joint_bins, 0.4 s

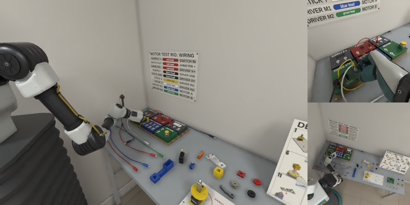R joints 0 18 81 -33 -56 132, 463 -475 66, 67 -9 -73, -16 -99 -2, 0, tips 15 36 125, 17 58 125, 7 44 68, -10 42 60, -21 40 54. Torso joints 452. Base. Camera -459 -511 580, 91 -7 -41, -11 -99 -7

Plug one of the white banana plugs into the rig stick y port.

128 128 127 127 129 129 0 128 128 128 128 128 128 128 128 128 128 128 128 128 128 128 128 128 128 128
